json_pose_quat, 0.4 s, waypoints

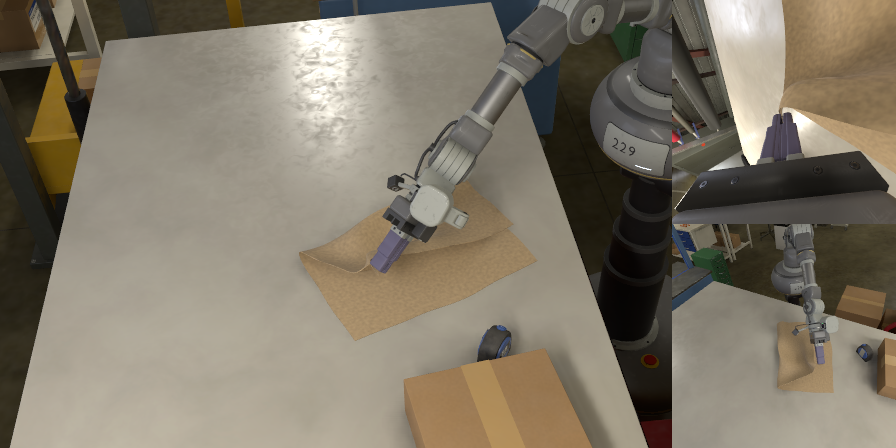R 819 -156 102, 77 -14 -63, -62 11 -78, 2. Camera 1635 591 1279, -50 -52 -69, -66 74 -8
{"arm": {"position": [0.819, -0.156, 0.102], "rotation": [0.278, -0.579, 0.692, -0.330], "gripper": 0.002}}

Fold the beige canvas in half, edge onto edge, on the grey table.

{"arm": {"position": [0.823, -0.155, 0.101], "rotation": [0.275, -0.584, 0.687, -0.334], "gripper": 0.000}}
